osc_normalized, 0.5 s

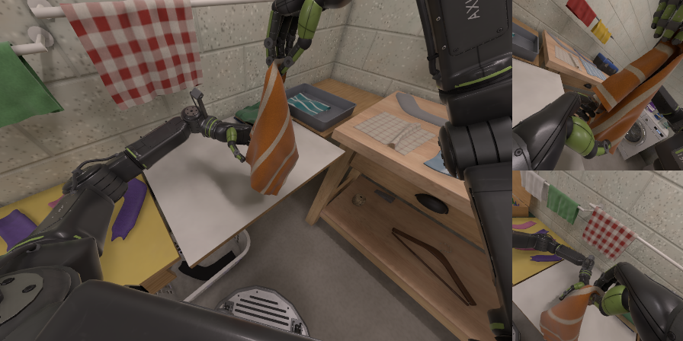R 450 46 386, -11 19 -98, 40 91 13, 0, tips 18 44 122, 22 58 126, 5 58 125, -12 52 122, -27 54 109. L 437 97 178, -76 -62 -21, -63 77 1, 53, tips 15 -13 124, 21 -81 125, 4 -81 125, -12 -79 122, -28 -81 109. Base. Head 12 48. Camera 100 18 495, 65 14 -74, 21 -98 0

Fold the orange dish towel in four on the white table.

[0.000, 0.000, 0.000, 0.000, 0.000, 0.000, 1.00, 0.000, 0.000, 0.000, 0.000, 0.000, 0.000, 0.000, 0.000, 0.000, 0.000, 0.000, 0.000, 0.000, 0.000, 0.000, -0.021, 0.002, -0.002, 0.000, 0.000, 0.000, -0.08, 0.000, 0.014, 0.000, 0.000, 0.000, 0.000, 0.000, 0.000, 0.000, -0.003, -0.028, 0.000, 0.000, -0.029, 0.000, 0.000, 0.000, 0.000, 0.000, 0.000]
